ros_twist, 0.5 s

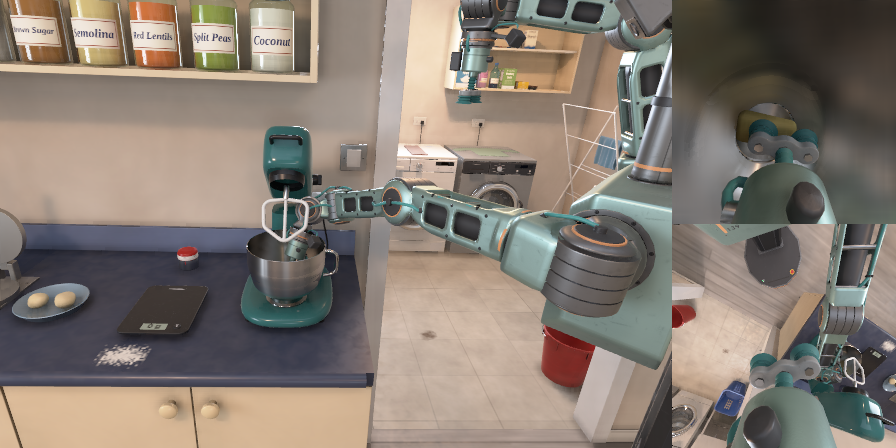R 389 11 1460, 0 0 -100, 0 100 0, 40. L 714 235 997, 0 47 -88, 62 70 37, 0. Camera -15 851 1530, 63 -69 -37, -73 -68 4

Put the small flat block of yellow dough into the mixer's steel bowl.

right_twist: {linear: {x: 0.000, y: 0.000, z: 0.000}, angular: {x: 0.00, y: 0.00, z: 0.00}}
right_gripper: {position: 0.040}
left_twist: {linear: {x: -0.001, y: 0.003, z: -0.009}, angular: {x: -0.01, y: 0.02, z: 0.01}}
left_gripper: {position: 0.000}
